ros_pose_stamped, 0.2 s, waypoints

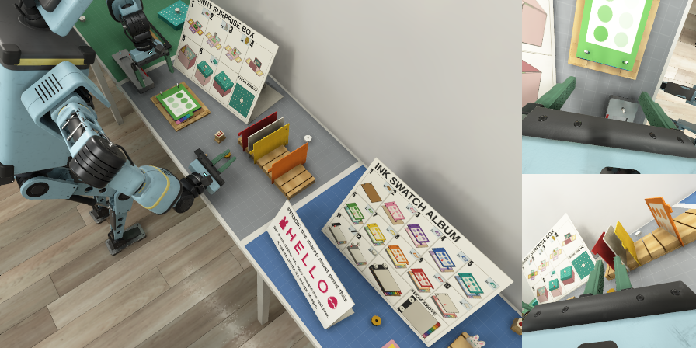R 387 -574 90, 99 15 0, 13 -90 -42, 18. L 392 -104 64, 0 -26 -97, -100 0 0, 110. Base. Camera 7 -1226 1168, 33 42 -84, 79 -61 0
right_pose: {position: {x: 0.3872, y: -0.5745, z: 0.0897}, orientation: {x: -0.702, y: 0.101, z: -0.676, w: 0.201}}
right_gripper: {position: 0.0182}
left_pose: {position: {x: 0.3922, y: -0.1041, z: 0.0639}, orientation: {x: 0.702, y: -0.700, z: 0.091, w: 0.092}}
left_gripper: {position: 0.1100}
base: {forward: 0.0000, left: 0.0000, turn_left: 0.000}

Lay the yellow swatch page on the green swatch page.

right_pose: {position: {x: 0.3954, y: -0.5898, z: 0.0789}, orientation: {x: -0.707, y: 0.044, z: -0.703, w: 0.068}}
left_pose: {position: {x: 0.3920, y: -0.1036, z: 0.0646}, orientation: {x: 0.702, y: -0.700, z: 0.091, w: 0.092}}
